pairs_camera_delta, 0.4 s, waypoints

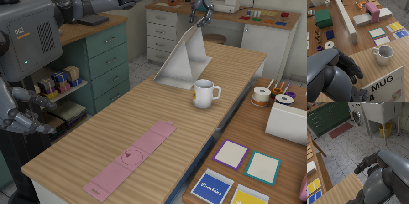R -240 37 595, 73 36 58, 18 72 -67, 41, tips 17 7 125, 27 85 126, 6 44 74, -13 40 66. L 190 -357 1167, -46 83 31, -80 -54 25, 22, tips 17 -27 123, 25 -66 125, 6 -65 124, -14 -62 122. Camera 616, 0 -84 -54

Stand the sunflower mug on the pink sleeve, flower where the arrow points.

R: position x=+5 y=+41 z=+14 rotation rx=-7.0 ry=-8.5 rz=-4.9 grip=+13 thumb thumb_x=+0 thumb_y=-8 thumb_z=-1 index index_x=+1 index_y=+9 index_z=-1 middle middle_x=+0 middle_y=+0 middle_z=+1 ring ring_x=+0 ring_y=+0 ring_z=+1 | L: position x=-10 y=+30 z=-73 rotation rx=-2.0 ry=-13.2 rz=-14.3 grip=+54 thumb thumb_x=-1 thumb_y=+30 thumb_z=+0 index index_x=+3 index_y=-29 index_z=+0 middle middle_x=+0 middle_y=-30 middle_z=+1 ring ring_x=-3 ring_y=-28 ring_z=+1
